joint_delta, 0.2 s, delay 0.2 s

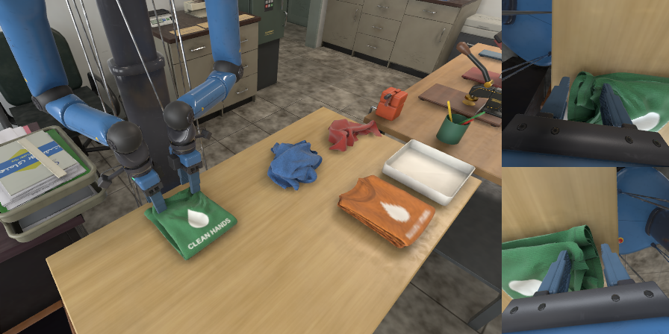R joints -25 -21 118 3 -90 -77, 298 -103 37, 7 9 -99, -97 -20 -9, 48. L joints -50 -15 113 -3 -92 -28, 275 6 36, 11 -5 -99, 97 21 10, 48. Torso joints 747. Base. Camera 897 -140 650, -65 37 -66, 49 87 0

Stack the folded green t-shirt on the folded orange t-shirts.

R500493540507438506513 L494497538528453504513 B500500500
